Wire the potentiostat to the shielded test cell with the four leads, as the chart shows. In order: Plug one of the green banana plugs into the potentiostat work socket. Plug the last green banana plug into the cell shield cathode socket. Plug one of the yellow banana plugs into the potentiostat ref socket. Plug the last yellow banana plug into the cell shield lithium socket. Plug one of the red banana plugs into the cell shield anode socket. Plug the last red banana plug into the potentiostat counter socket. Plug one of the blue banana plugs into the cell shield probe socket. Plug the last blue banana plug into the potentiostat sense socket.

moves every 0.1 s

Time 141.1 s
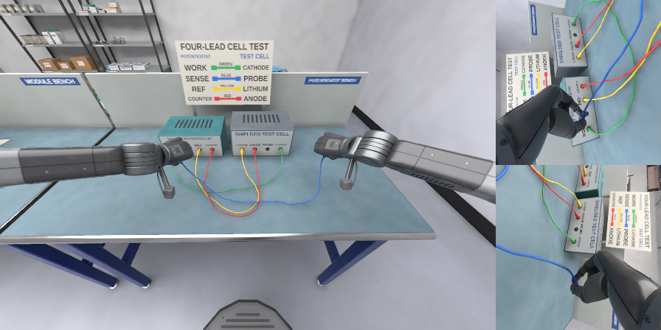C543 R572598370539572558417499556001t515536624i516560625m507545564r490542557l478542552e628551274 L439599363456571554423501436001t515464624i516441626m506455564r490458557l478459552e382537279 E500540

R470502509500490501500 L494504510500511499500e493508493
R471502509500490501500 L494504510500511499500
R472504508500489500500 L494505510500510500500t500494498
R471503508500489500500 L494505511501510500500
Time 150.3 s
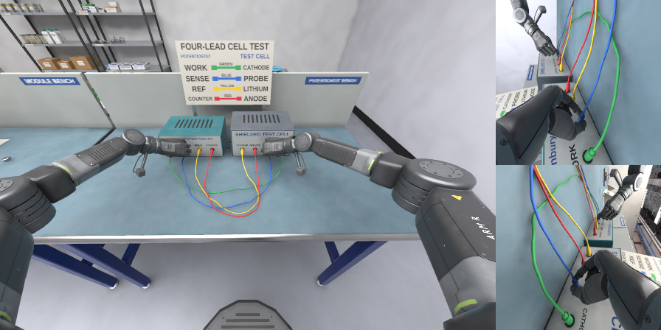C543 R525619397497573569400498497000t515535624i520556626m506543571r490540563l479540557e594566304 L430619395502573568400501502001t515466624i516444625m507457572r491459563l479461558e392566291 E500540

Rm500500497r500500497 Lm500500497r499500497l501500497
Ri497481491m500500497r500500497l500500498 Lm500500497r499500497
Rm500500497r500500497l500500498 Lm500500497l500500498
Rt502512496i496491496m500500497l500500498 Lm500500497r500499497l500500498
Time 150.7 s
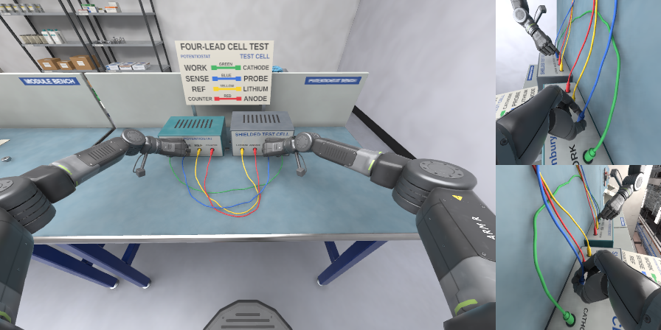C543 R525619396497573568400498497000t512542622i520548623m506544567r490540559l479540554e594566304 L430619395502573568400501501001t515466624i516444625m507456568r490460560l479461555e392566291 E500540

R499497500500500500500i499489495m500500497r500501497l500501498
R500497500t505513495m500500497l500501498 Li503517493m500500497r500499497l500499498
Rt506514495i502488494m500501498l500501498
Rm500501498r499501499 Lm500500497r500499498l500499498
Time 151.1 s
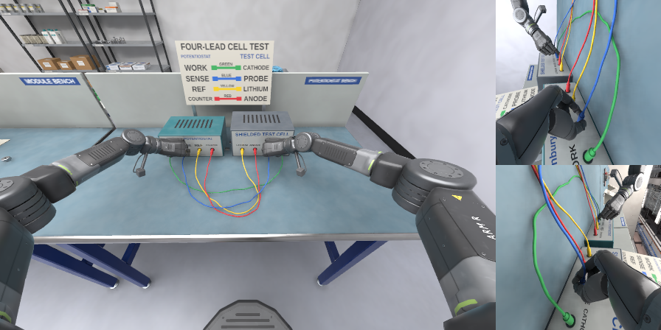C543 R525619396497573568400498497000t512542622i520548623m506544564r490541557l478541551e594566304 L430619395502573568400501501001t515466624i516444625m507456565r490459557l478460552e392566291 E500540

R501498501i501488494m500501499
R500500500r500502499
R501501500 Lm500499499r500499499l500499499
R501502501i498489495r500501499
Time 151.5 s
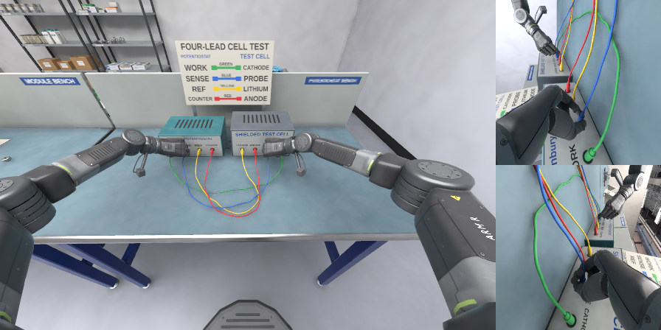C543 R525620397497573568400498497000t512543622i522547623m506545563r490543556l478541551e594566304 L430619395502573568400501501001t515466624i516444625m507456563r490457556l478459551e392566291 E500540

R501502501t504506498i497495498
R500502500t503502500i496498499
R500502500
R501502500i500495498
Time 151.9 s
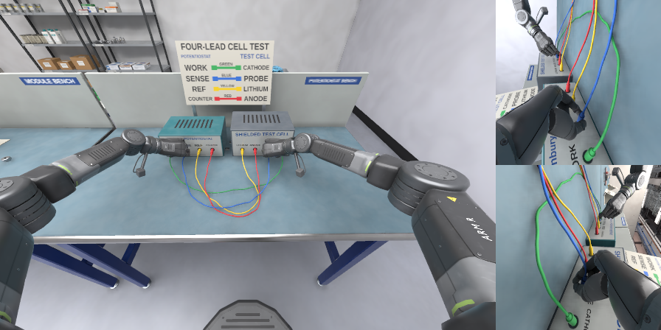C543 R525621397497573568400498497000t511541623i517549624m506545563r490543556l478541551e593567304 L430619395502573568400501502001t515466624i516444625m507455563r490457556l478459551e392566291 E500540

R501502499t505507498i501493498
R501501499t505510497i501491496
R501500499t505505499i500496499
hold
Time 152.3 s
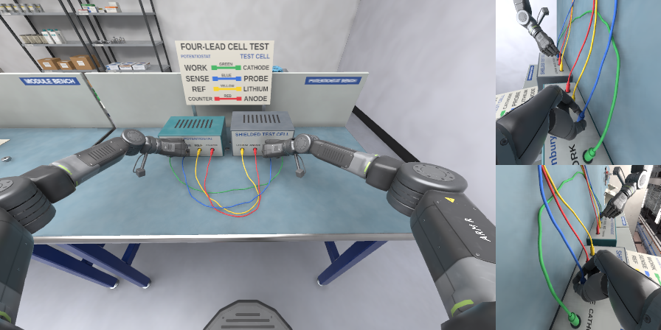C543 R525622398497573568400498497000t511541623i517549624m506545563r490543556l478541551e592568304 L430619395502573568400501501001t515466624i516444625m507455563r490457556l478459551e392566291 E500540

hold
Rt505506499i501495498
Rt505502499i500499499m500500502r500499502l500500501
Rt505494501i499508501m500499507r500499504l501498505
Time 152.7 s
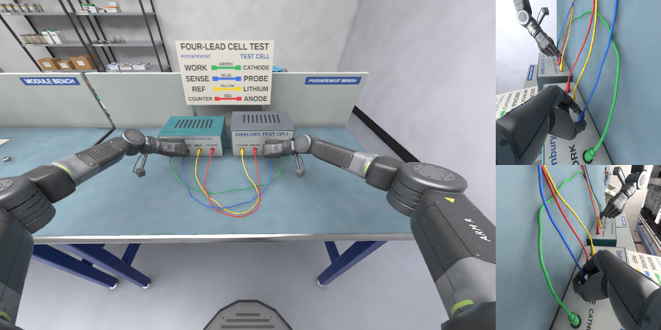C543 R525622398497573568400498497000t511540623i517550624m506545564r490542557l478541552e592568304 L430619395502573568400501501001t515466624i516444625m507455563r490457556l478459551e392566291 E500540

Rt504488501i498515501m500500508r500498508
Rt503489501i498515501m500500505l501498506
Rm500500502r500500504
Rt500497500m500500502r500500502l500500503
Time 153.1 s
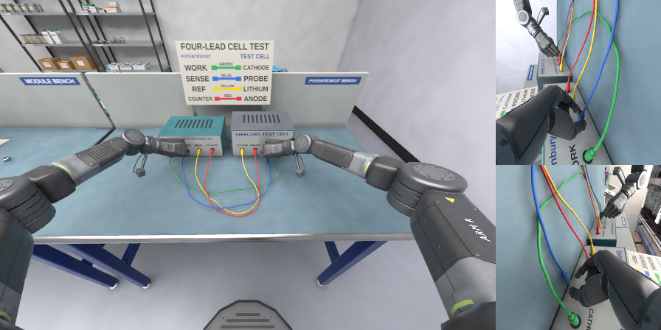C543 R525622398497573568400498497011t515529624i515565625m507544571r490541564l479539558e592568304 L430619395502573568400501501001t515466624i516444625m507455563r490457556l478459551e392566291 E500540

Rr500500502
Rm500500502
hold
hold
Rm500499501
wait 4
Lt503481493
R501497498
R501495498
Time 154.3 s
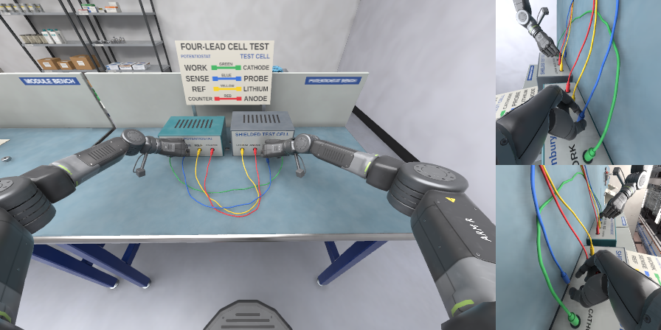C543 R525621397497573568400498497011t515528624i515566625m507543574r490541566l479539559e593568304 L430619395502573568400501502001t515466624i516444625m507455563r490457556l478459551e392566291 E500540

R501494497
R500494496
R500494496
R501494497
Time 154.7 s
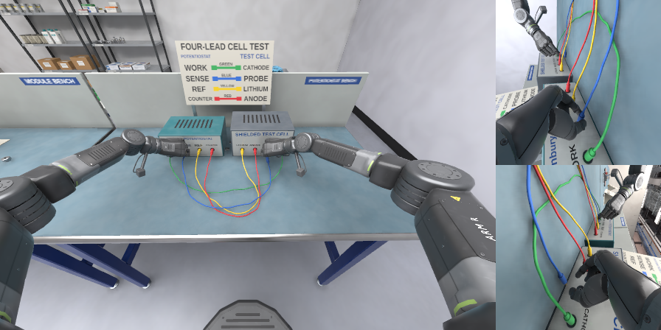C543 R525619396497573568400498497011t515528624i515566625m507543574r490541566l479539559e594567304 L430619395502573568400501502001t515466624i516444625m507455563r490457556l478459551e392566291 E500540

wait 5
R500498499
hold
hold
R500499499
hold
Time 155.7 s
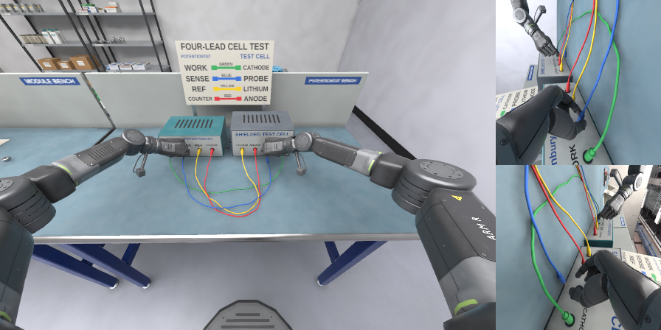C543 R525619396497573568400498497011t515528624i515566625m507543574r490541566l479539559e594566304 L430619395502573568400501502001t515466624i516444625m507455563r490457556l478459551e392566291 E500540

hold
Lt503476490i504523490
L501498500t504474489i505524489
L501498501t504473489i505526488
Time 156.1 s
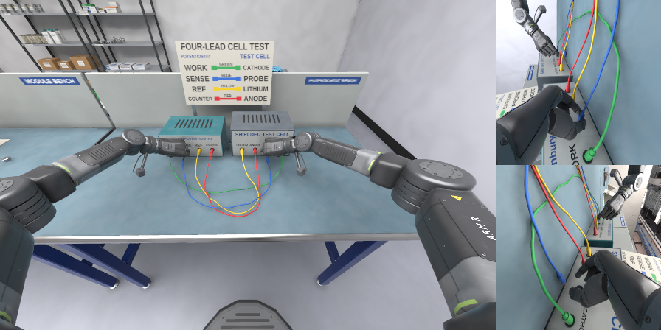C543 R525619396497573568400498497011t515528624i515566625m507543574r490541566l479539559e594566304 L430619395502573568400501502000t516465623i516444625m507455563r490457556l478459551e392566291 E500540

L501497502
L500498502
L500498502
L500498503
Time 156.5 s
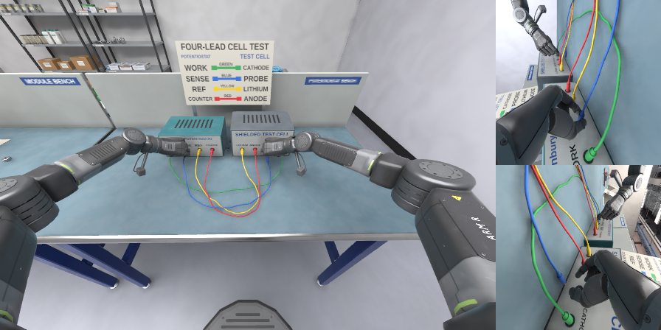C543 R525619397497573568400498497011t515528624i515566625m507543574r490541566l479539559e594566304 L430619396502573568400501502000t516464624i516443626m507455563r490457556l478459551e393566292 E500540

L499498503
L499498503
L499498503
L500498503
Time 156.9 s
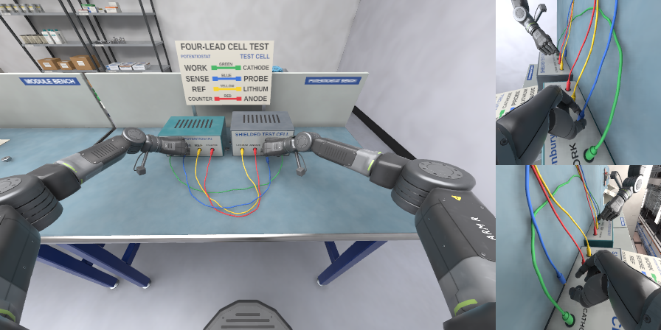C543 R525619397497573568400498497011t515528624i515566625m507543574r490541566l479539559e594566304 L430619397502573568400501502000t516464624i516443626m507455563r490457556l478459551e394567293 E500540

L500498503
R501499499 L500498504t502475489i505527487
L499498504
L499498504
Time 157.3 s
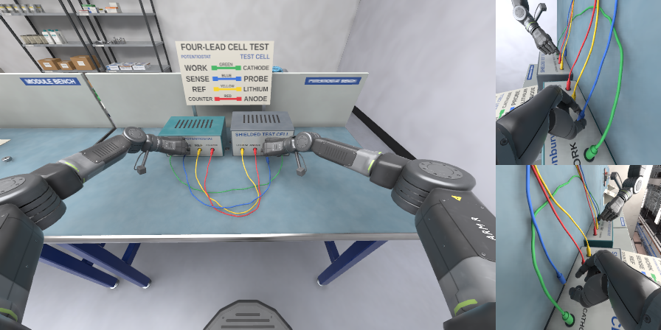C543 R525619397497573568400498497011t515528624i515566625m507543574r490541566l479539559e594566304 L430619398502573568400501502000t516464623i517443626m507455563r490457556l478459551e395567294 E500540

L499498505
L499498505
L499498506
hold
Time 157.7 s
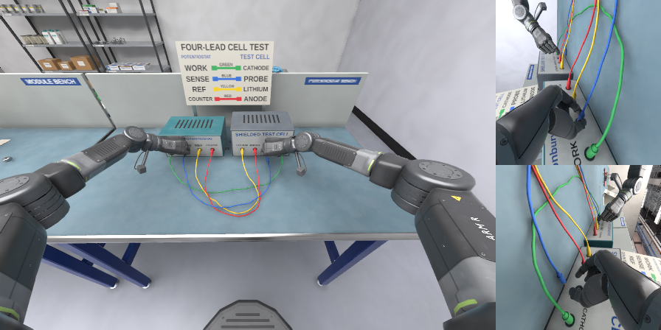C543 R525619397497573568400498497011t515528624i515566625m507543574r490541566l479539559e594566305 L430619399503573568400502502000t516464623i517443626m507455563r490457556l478459551e396567295 E500540

L500499506
hold
hold
hold
hold
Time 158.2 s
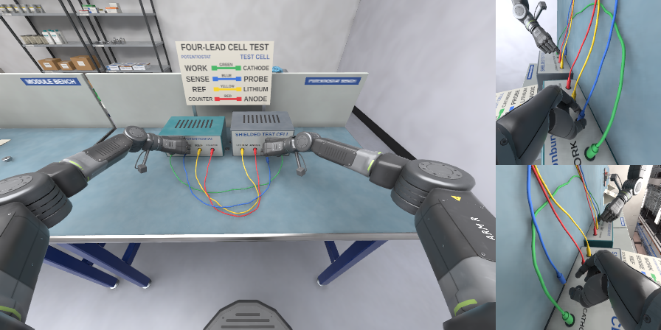C543 R525619397497573568400498497011t515528624i515566625m507543574r490541566l479539559e594566305 L430619399502573568400502502000t516464623i517443626m507455563r490457556l478459551e397567295 E500540

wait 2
L500498501t502477490i504526487
L501499499t501480492i503524489
L501499497t501481493i503522491
L500498496t501482493i503520491
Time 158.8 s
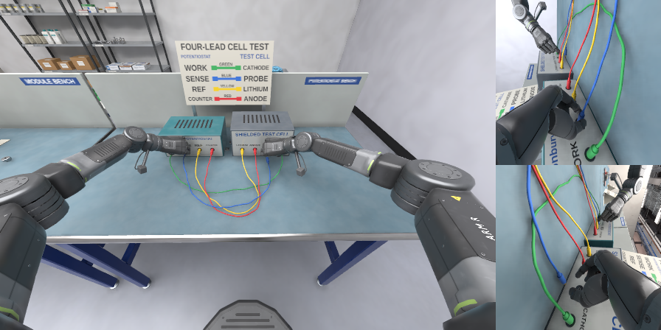C543 R525619397497573568400498497011t515528624i515566625m507543574r490541566l479539559e594566304 L430619398502573568400501502000t516465624i517443626m507455563r490457556l478459551e395567294 E500540

Lt501485495i502516493
Lt501491497i501510496m500499499l500499500
Lt501494498i501508497
hold
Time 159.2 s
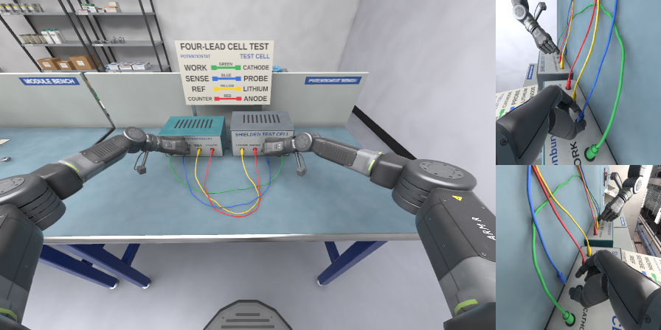C543 R525619396497573568400498497011t515528624i515566625m507543574r490541566l479539559e594566304 L430619398502573568400501502002t515466624i516443625m507454562r490457556l478458551e395567293 E500540

L501498498t502492498i502509497
Lt502490497i502511496
Lt502488497i502512496
Lt502487496i502514495
Lt502486495i502516494
Lt501493498i501508498
Lt500501500i501500500
Li500499500
Lt500502500i500498500
hold
Lt501503500i500498500
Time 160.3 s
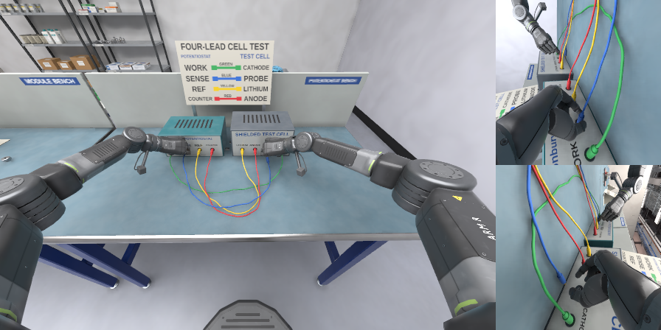C543 R525619396497573568400498497011t515528624i515566625m507543574r490541566l479539559e594566304 L430619398502573568400501502006t514468624i516440626m507454562r490457556l478458551e395567293 E500540

Lt500506500i499493499m500501504r500501504l501502503
Lt500505500m500500505l500501503
Lm500503506r500502507l500501503
Li500498500m499500505l501503504
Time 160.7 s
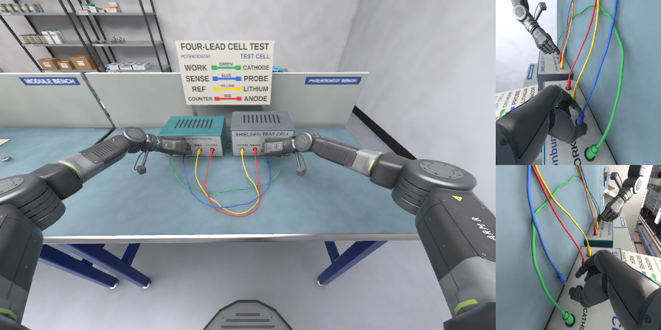C543 R525619396497573568400498497011t515528624i515566625m507543574r490541566l479539559e594566304 L430619398502573568400501502013t514473624i515434625m507456568r490459562l478459554e395567293 E500540

Lm499499504r500499503l501502504
Lm500499504r500500502
Lm500500502r500500502l501500502
Lm500500502
Lm500500502r500501501l500500502
Lr500501501
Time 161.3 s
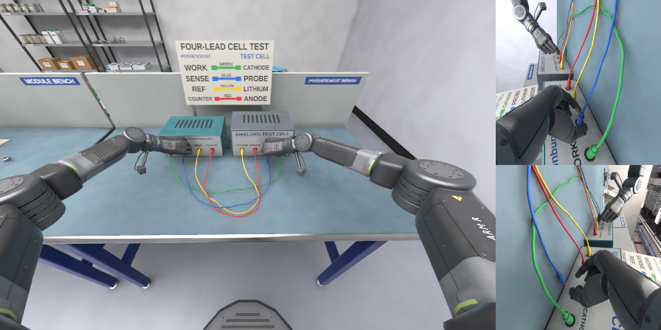C543 R525619396497573568400498497011t515528624i515566625m507543574r490541566l479539559e594566304 L430619398502573568400501502014t514473624i515433625m506456573r490460566l479461559e395567293 E500540

R500501498 Lm500501501
R500503497501499500500
R500505496501498500500
R501504496500498500500
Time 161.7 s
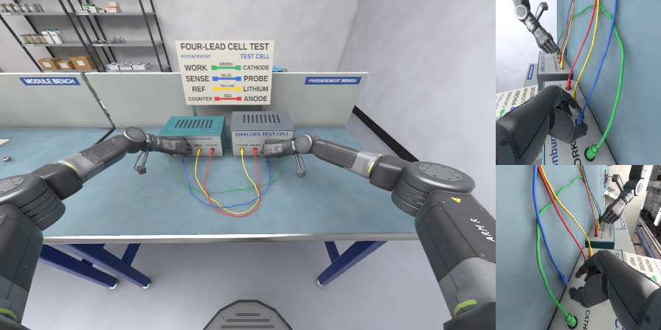C543 R525621396496572569400498496011t515528624i515566625m507543574r490541566l479539559e594567304 L430619398502573568400501502014t514473624i516433625m506457574r490460566l479461560e395567293 E500540

R501505496500498500500
R501505497
R500505498501499500500
R500505498
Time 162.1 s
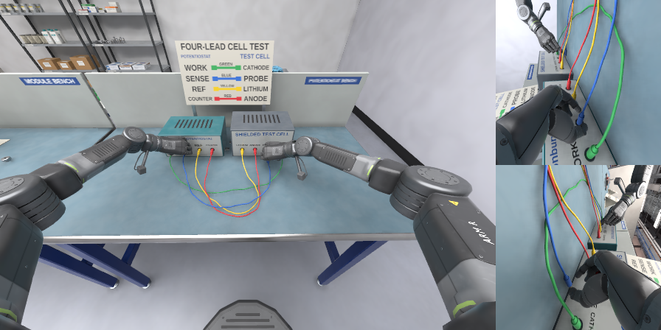C543 R525623395495572569400499494011t515528624i515566625m507543574r490541566l479539559e594570303 L430619398502573568400501502014t514473624i516433625m506457574r490460566l479461560e395567293 E500540

R500505499500499500500
R501504499
R500504499
R500505499
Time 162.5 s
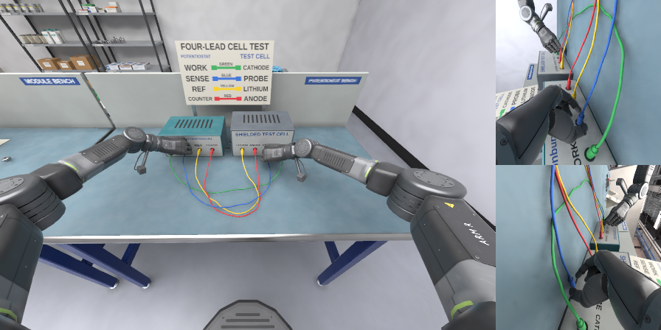C543 R525626395494572569400499493011t515528624i515566625m507543574r490541566l479539559e594572303 L430619398502573568400501502014t514473624i516433625m506457574r490460566l479461560e395567293 E500540

R500505499
R501503499
hold
R501499499
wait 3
R501500498t500504500i500495500
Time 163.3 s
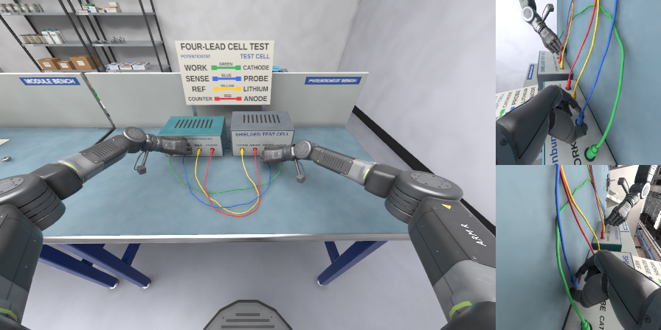C543 R525627395494572569400499493011t515528624i515566625m507543574r490541566l479539559e593573303 L430619398502573568400501502014t514473624i516433625m506457574r490460566l479461560e395567293 E500540

hold
Rt500504500i501494500
Rt500504500i501494500
Ri501494500
